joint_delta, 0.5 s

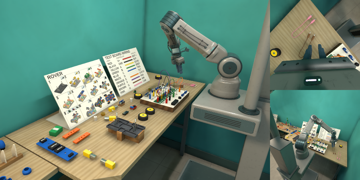R joints -12 57 -65 108 -136 -48 57, 426 -322 141, -19 -24 -95, -79 61 0, 22. Torso joints 533. Base. Camera -73 1168 609, 47 -80 -38, -85 -52 2

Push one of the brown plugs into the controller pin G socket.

R486681449394469397743500 B500500500
